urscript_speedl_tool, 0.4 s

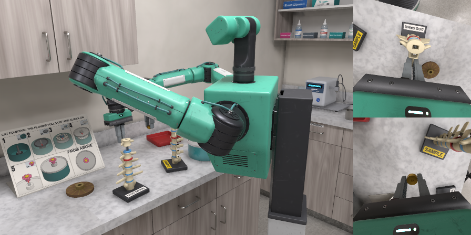R -150 468 1465, 0 100 0, 71 0 -70, 25. L -245 440 1192, 7 100 -6, -72 0 -69, 4. Base. Camera 679, -1 28 96, 100 3 0

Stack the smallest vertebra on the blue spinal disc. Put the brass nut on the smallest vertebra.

speedl(in_tool([0.000, 0.000, 0.000, 0.00, 0.00, 0.00]), a=5) # right
rq_move(255) # right
speedl(in_tool([-0.004, 0.000, 0.021, 0.00, 0.00, 0.00]), a=5) # left
rq_move(255) # left
set_base([0.000, 0.000, 0.000])
